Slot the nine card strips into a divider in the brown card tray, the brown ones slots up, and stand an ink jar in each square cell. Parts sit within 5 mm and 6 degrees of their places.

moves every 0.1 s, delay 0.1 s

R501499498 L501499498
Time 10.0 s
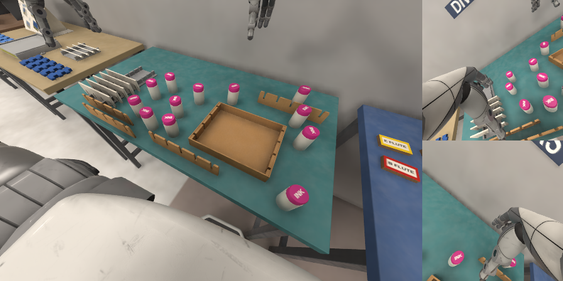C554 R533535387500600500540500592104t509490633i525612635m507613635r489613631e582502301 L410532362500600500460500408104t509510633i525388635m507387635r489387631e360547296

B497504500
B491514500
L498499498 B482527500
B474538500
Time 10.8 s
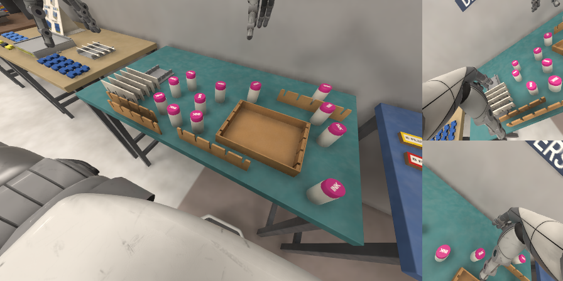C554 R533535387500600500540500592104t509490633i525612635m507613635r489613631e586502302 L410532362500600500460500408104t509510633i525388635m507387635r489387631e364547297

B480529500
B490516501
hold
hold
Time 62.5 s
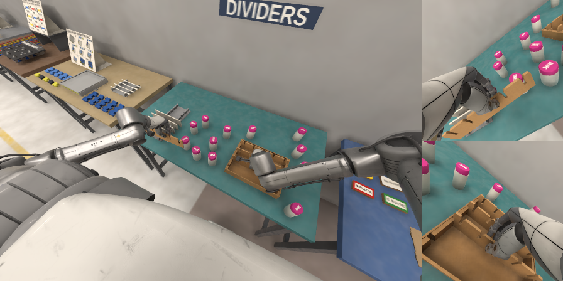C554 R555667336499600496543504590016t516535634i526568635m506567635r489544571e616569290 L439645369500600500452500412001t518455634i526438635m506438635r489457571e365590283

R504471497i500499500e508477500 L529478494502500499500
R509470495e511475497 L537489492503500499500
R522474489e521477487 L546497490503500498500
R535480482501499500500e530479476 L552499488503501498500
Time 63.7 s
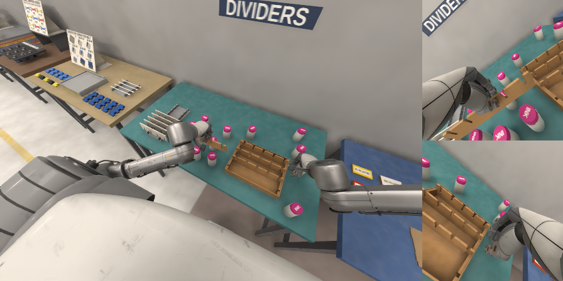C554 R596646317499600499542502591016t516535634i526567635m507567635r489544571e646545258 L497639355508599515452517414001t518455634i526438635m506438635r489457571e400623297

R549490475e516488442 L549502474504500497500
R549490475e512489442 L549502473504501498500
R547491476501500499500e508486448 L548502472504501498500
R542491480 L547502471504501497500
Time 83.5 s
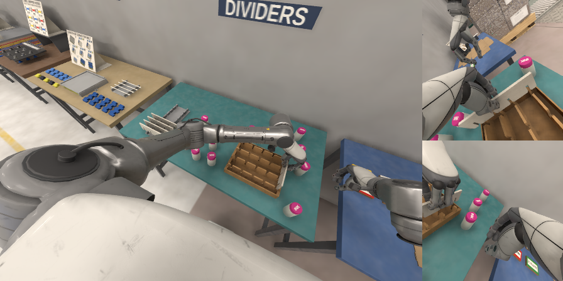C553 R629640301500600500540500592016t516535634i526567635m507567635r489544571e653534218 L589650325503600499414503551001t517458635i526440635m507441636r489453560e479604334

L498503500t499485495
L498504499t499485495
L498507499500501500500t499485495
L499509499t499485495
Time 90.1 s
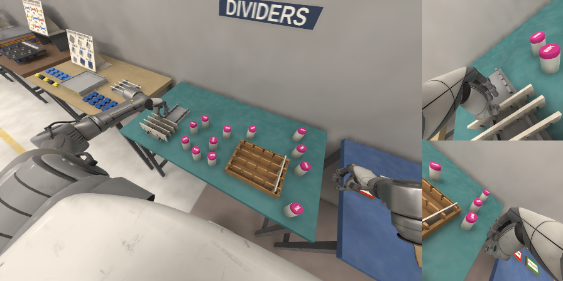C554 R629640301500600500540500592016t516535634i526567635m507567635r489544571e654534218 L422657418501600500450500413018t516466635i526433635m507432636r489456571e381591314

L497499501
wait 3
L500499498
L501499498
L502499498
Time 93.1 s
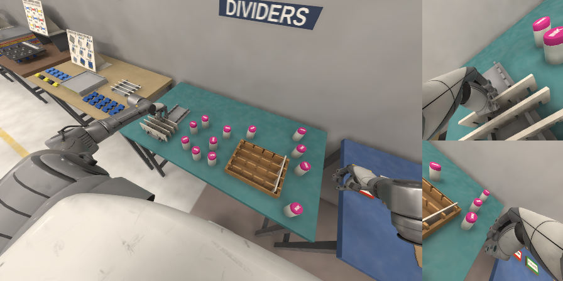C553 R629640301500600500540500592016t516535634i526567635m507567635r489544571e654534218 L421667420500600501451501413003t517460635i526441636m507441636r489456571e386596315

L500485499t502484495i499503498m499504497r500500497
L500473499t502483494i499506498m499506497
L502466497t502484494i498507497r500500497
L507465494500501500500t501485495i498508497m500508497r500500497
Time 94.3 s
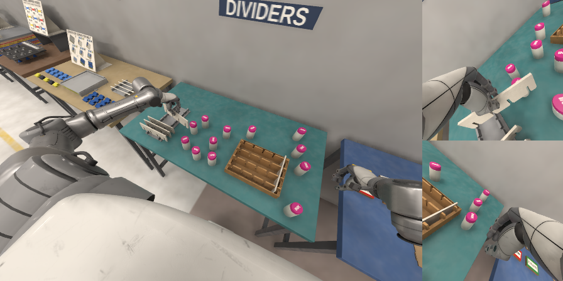C553 R629640301500600500540500592016t516535634i526567635m507567635r489544571e654534218 L450639403500600501431500428001t517458635i526441636m507441635r489455561e378586315

L544498474499514500500t501485495r500498499
L548500471499516500500t501485495
L550501470499516499500t501485495
L551501469500516499500t501485495
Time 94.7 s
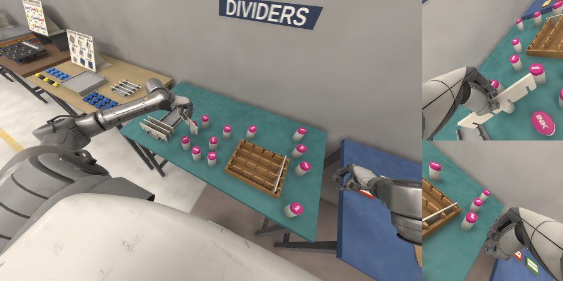C553 R629640301500600500540500592016t516535634i526567635m507567635r489544571e654534218 L468638393499600500417500444001t517458635i526441636m507441635r489453560e383588318

L551500470500516499500t501485495
L550501470499516500500t501485495
L550501470499516500500t501485495
L550501470500516500500t501485495
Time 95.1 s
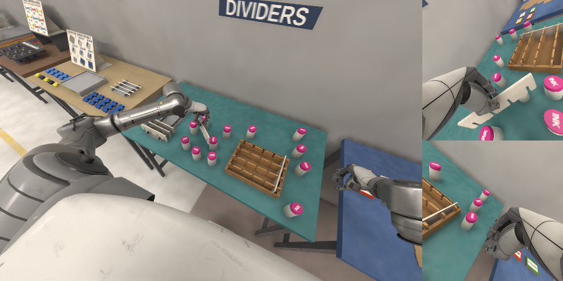C553 R629640301500600500540500592016t516535634i526567635m507567635r489544571e654534218 L489639381499600500407499464001t517458635i526441636m507441635r489453560e391593324

L550501470500516499500t501485495
L549501470500516499500t501485495
L549501470499516499500t501485495
L550500470499516500500t501485495
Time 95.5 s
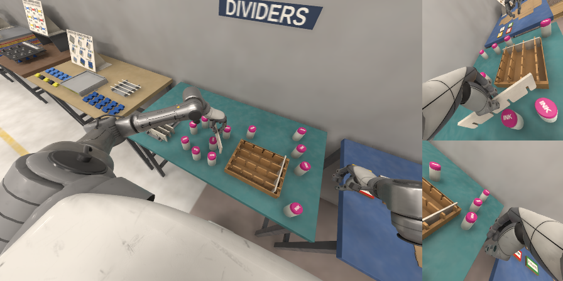C553 R629640301500600500540500592016t516535634i526567635m507567635r489544571e654534218 L511640369499600501401500487001t517458635i526441636m507441635r489453560e404598331

L550501470500516500500t501485495m499507497
L550501470500516499500t501485495
L549503470500516499500t501485495
L548505470500516499500t500485495e550509508
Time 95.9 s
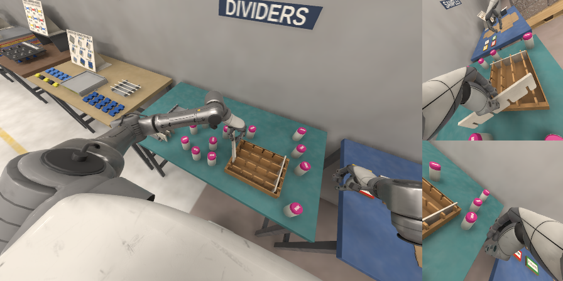C554 R629640301500600500540500592016t516535634i526567635m507567635r489544571e654534218 L532641357499600500401499510001t517458635i526441636m507441635r489453560e422601337

L548507470500516500500t500485495
L549507470500516499500t500485495
L549506471500516499500t500485495
L548506471500515499500t500485495
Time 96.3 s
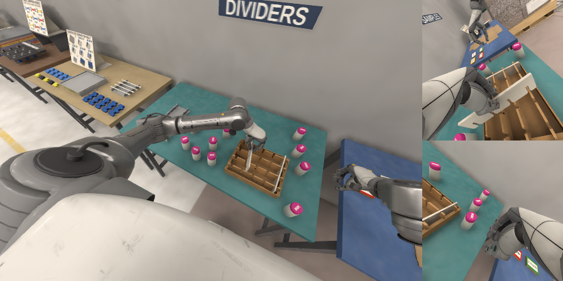C553 R629639301500600500540500592016t516535634i526567635m507567635r489544571e654533218 L553644345499600500406499533001t517458635i526441636m507441635r489453560e442604340

L546506472500513500500t500485495
L542505473500510499500t500485495
L532504479500505499500t500485495
L521502486t500485495
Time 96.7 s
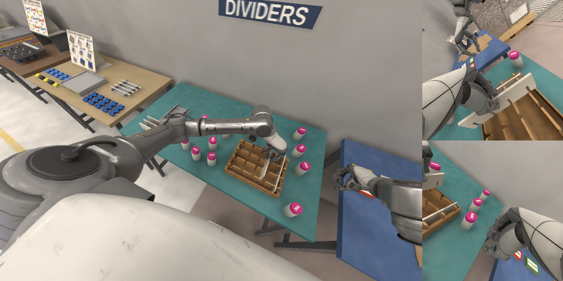C553 R629640301500600500540500592016t516535634i526567635m507567635r489544571e653533218 L570647335499600500412499548001t517458635i526441636m507441635r489453560e463603340

L510500493t500485495
L503499497t500485495
Lt500485495
Lt500485495
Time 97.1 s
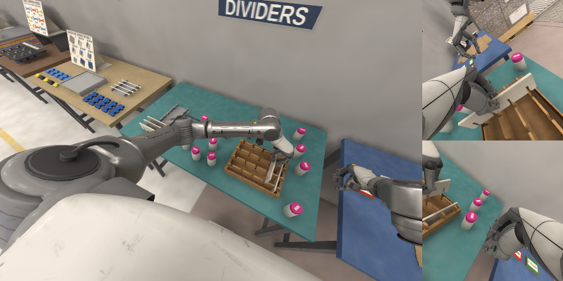C553 R629639301500600500540500592016t516535634i526567635m507567635r489544571e653533218 L577648331499600500413499549001t517458635i526441636m507441635r489453560e469603339

Lt500485495
Lt500485495
Lt500485495
Lt499485495
L498499500t499485495
L497499500t499485495
Lt499485495
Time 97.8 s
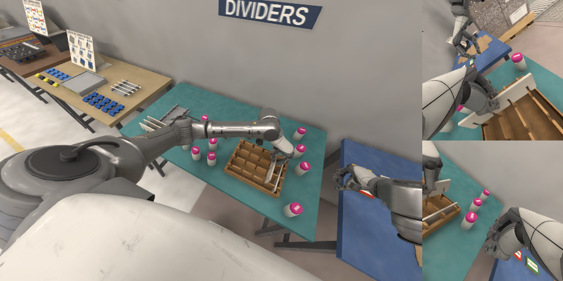C553 R629639301500600500540500592016t516535634i526567635m507567635r489544571e653533218 L577648331500600500413500549001t517458635i526441636m507441635r489453560e469604338

Lt499485495
Lt499485495
Lt499485495
L498501500500501499500t499485495
L496505501499502497500t499485495
L495508502498502495500t499485495
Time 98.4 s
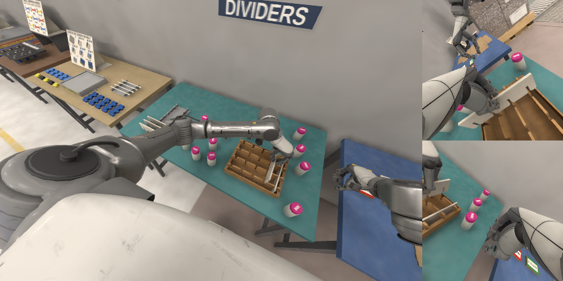C553 R629640301500600500540500592016t516535634i526567635m507567635r489544571e653533218 L576648331500600500413500550001t517458635i526441636m507441635r489453560e469604338

L496508501t499485495
L497507500499501498500t499485495
L498508499t499485495
L499508499500500500500t499485495
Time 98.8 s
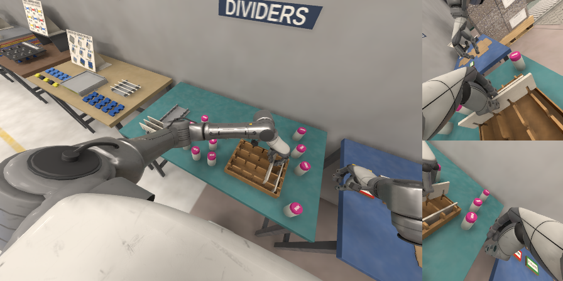C553 R629639301500600500540500592016t516535634i526567635m507567635r489544571e654533218 L576652332505600498414505551001t517458635i526441636m507441635r489453560e467606337

L499509499t499485495
L499512500t499485495
L499516500t498485495
L499520499t498485495
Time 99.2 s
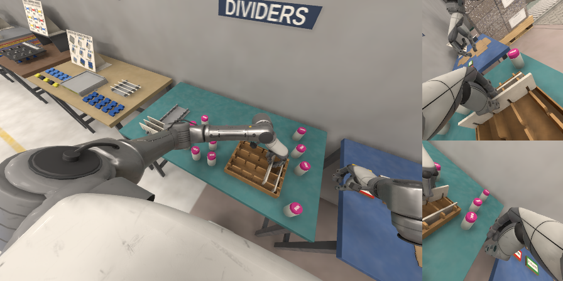C553 R629640301500600500540500592016t516535634i526567635m507567635r489544571e653533218 L575655332504600497414505551001t517458635i526441636m507441635r489453560e467608336

L498522499t498485495
L498519499t498485495
L498513499t498485495
L499508499t498485495
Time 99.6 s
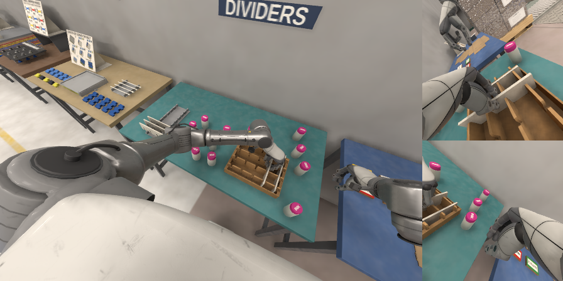C553 R629640301500600500540500592016t516535634i526567635m507567635r489544571e653533218 L575665332504600497414505552001t517458635i526441636m507441635r489453560e467610333

L499505499t498485495
Lt498485495
Lt498485495
Lt498485494
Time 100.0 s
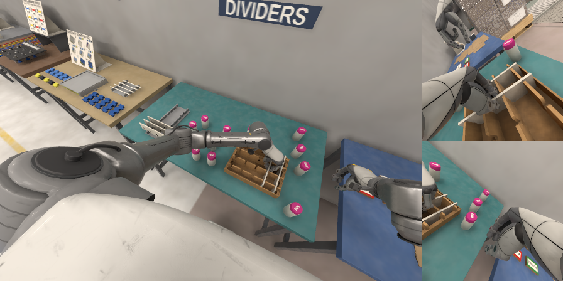C553 R629640301500600500540500592016t516535634i526567635m507567635r489544571e653533218 L576668332505600498414505551001t517458635i526441636m507441635r489453560e468611333

Lt498485494
Lt498485495
Lt499492497i499504498m500504498
L498501500t500499500i500501500m500501500
Lt500501500i500499500m500499500
Li500499500
L499500499i500499500m500499500
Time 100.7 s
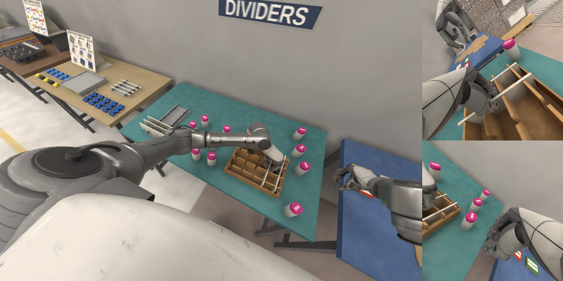C553 R629640301500600500540500592016t516535634i526567635m507567635r489544571e653533218 L576668332505600498414505552003t517460635i526440636m507441636r489453560e468611333

L499498499t500501500i500498500m500498500
Lt499504500i500495500m500495500
L498497500t499507500i500493500m500493500r500502505
L499492499t499505500i500495500m500495500r500503507
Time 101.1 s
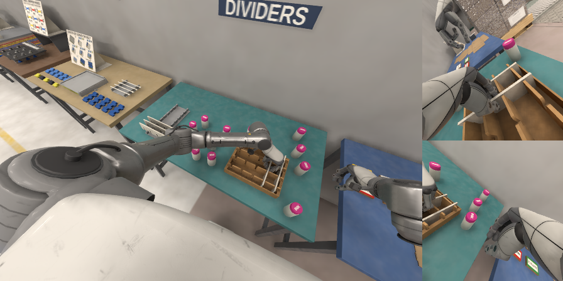C553 R629640301500600500540500592016t516535634i526567635m507567635r489544571e653533218 L575668332504600498414505551008t517461635i526437636m507438636r489453560e467611332

L499482499r500503507
L497474500r500501506
L494470502500499500500
L485472507500496500500r500500503
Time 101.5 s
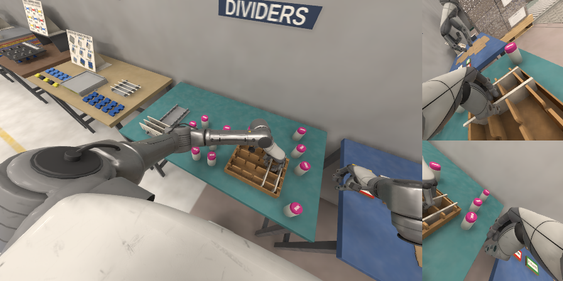C553 R629640301500600500540500592016t516535634i526567635m507567635r489544571e653533218 L575662332505600498414505551017t516466635i526433636m507433636r489456568e467610334

L472480513500492500500
L459488520499489501500
L452494523499487501500
L449497525499486500500
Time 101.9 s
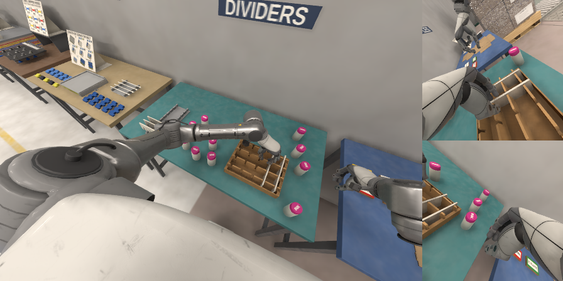C553 R629640301499600500540500592016t516535634i526567635m507567635r489544571e653533218 L567653336505600498411505545018t516466635i526433636m507433636r489456571e455608337

L448499524500486500500
L449499525500485501500
L449499525500485501500
L449499525499486501500
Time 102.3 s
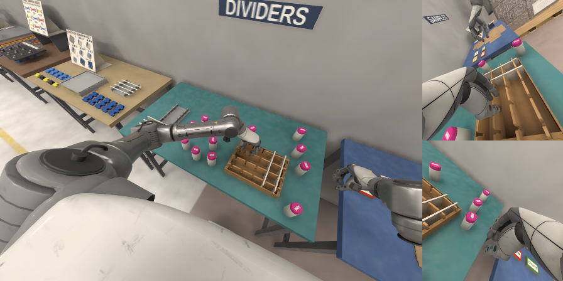C553 R629639301500600500540500592016t516535634i526567635m507567635r489544571e654533218 L545652347505600499403505523018t516466635i526433636m507433636r489456571e434609335

L449499525499486501500
L449499525500486501500
L449499524500486501500e462494485
L449499524500486501500
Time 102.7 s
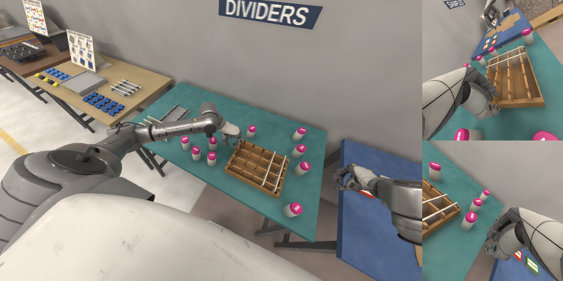C553 R629639301500600500540500592016t516535634i526567635m507567635r489544571e654533218 L524652358504600499400504502018t516466635i526433636m507433636r489456571e415607330

L449500525500486501500
L449501525500485501500
L449501525500485501500
L450501525500486501500
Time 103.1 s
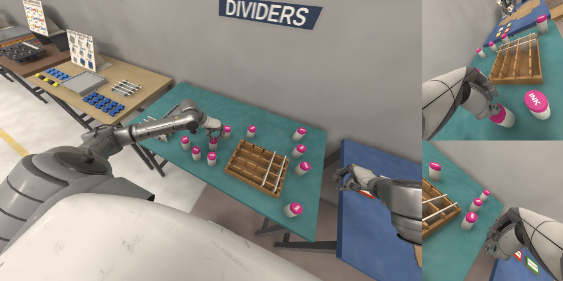C553 R629640301500600500540500592016t516535634i526567635m507567635r489544571e654534218 L505652367504600499401503484018t516467635i526433636m507433636r489456571e399603323

L450501525500486501500
L450501524500485501500
L449501524500485501500
L449502524500486501500
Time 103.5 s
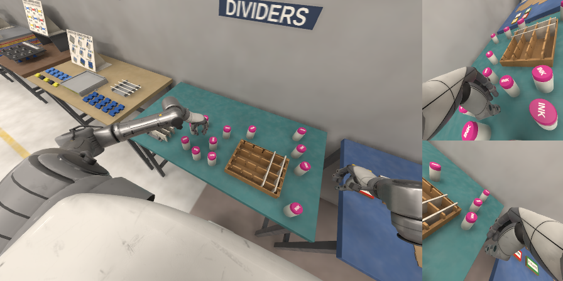C553 R629640301500600500540500592016t516535634i526567635m507567635r489544571e654534218 L482652379503600499408502461018t516467635i526433636m507433636r489456571e388598317

L450503524500486501500
L450503525501486501500
L450503525501486501500
L450504524500485501500
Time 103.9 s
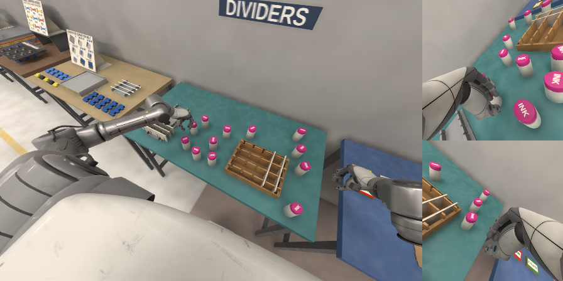C553 R629640301500600500540500592016t516535634i526567635m507567635r489544571e654534218 L461654389502600500418502443018t516467635i526433636m507433636r489456571e380592312

L451503524500485501500
L451503524500486501500
L450504524501486501500
L451504523501486501500
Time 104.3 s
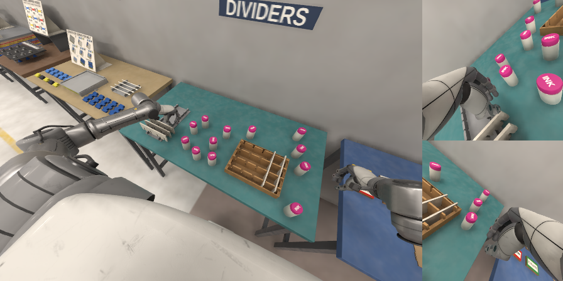C553 R629640301500600500540500592016t516535634i526567635m507567635r489544571e654534218 L440655400502600499431501427018t516467635i526433636m507433636r489456571e376589309

L454503522500486501500
L461502519500488501500
L472502514501492501500
L483501508501495501500
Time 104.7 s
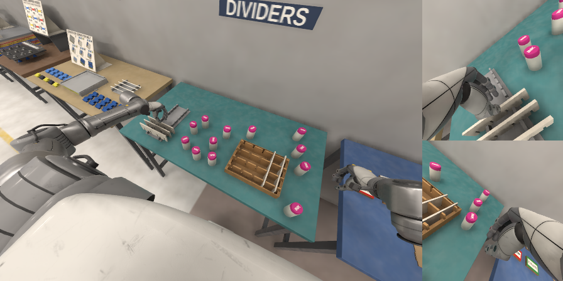C553 R629640301500600500540500592016t516535634i526567635m507567635r489544571e654534218 L421657409501600499447500415018t516467635i526433636m507433636r489456571e375588308

L492499503
L497499501
hold
hold
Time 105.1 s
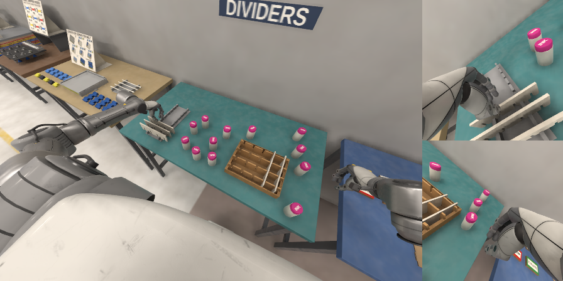C553 R629640301500600500540500592016t516535634i526567635m507567635r489544571e654534218 L416658412501600500450500413018t516467635i526433636m507433636r489456571e375588309

hold
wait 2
L502498498
L502498497
hold
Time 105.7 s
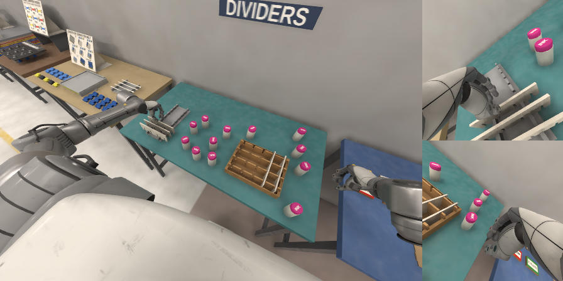C553 R629640301500600500540500592016t516535634i526567635m507567635r489544571e654534218 L416658412500600500450500413018t516467635i526433636m507433636r489456571e376588309

hold
hold
L500507500500499500500
L500514500
L501518499
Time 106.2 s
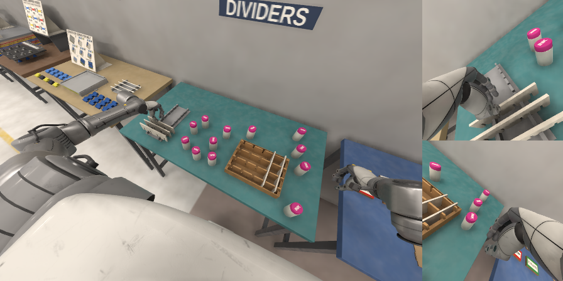C553 R629640301500600500540500592016t516535634i526567635m507567635r489544571e654534218 L416659412500600500451500413018t516467635i526433636m507433636r489456571e376589309

L500517498500500501500
L500514498
L500507499
L500502499
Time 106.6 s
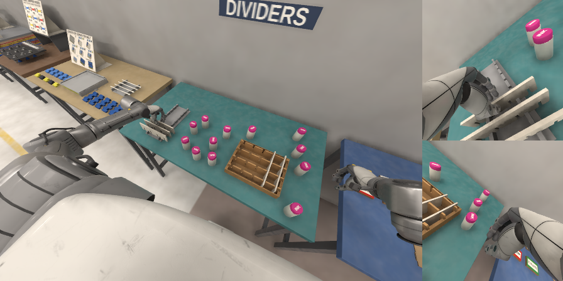C554 R629640301500600500540500592016t516535634i526567635m507567635r489544571e654534218 L417666411500600500451500413018t516467635i526433636m507433636r489456571e378593309

hold
hold
L500500499t501495500i500504500m500504500
Lt501493500i500506500m500506500
L500500499t501493500i500506500
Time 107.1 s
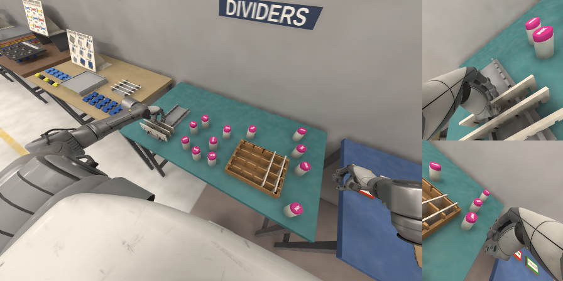C553 R629640301500600500540500592016t516535634i526567635m507567635r489544571e654534218 L417667412500600500451500413017t516466635i526433636m507433636r489456571e379593309

L500500499t501494500i500506500m500506500
Lt501494500i500506500m500506500
L500500498t500499499i499506499m500501499
L500499498t501492497i499503498m500502498
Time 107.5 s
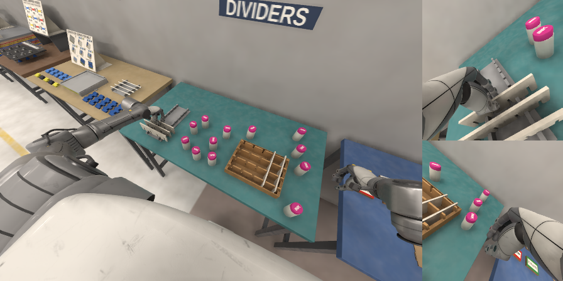C553 R629640301500600500540500592016t516535634i526567635m507567635r489544571e654534218 L416667412500600500451500413004t517459635i526440636m507440636r489456571e379593309

L500496499t502486495i498504498m499504497r500500497
L500486499t502482493i498505497m499506497
L501475499t502484494i498507497r500500497
L501468498t501485495m500507497r500500497
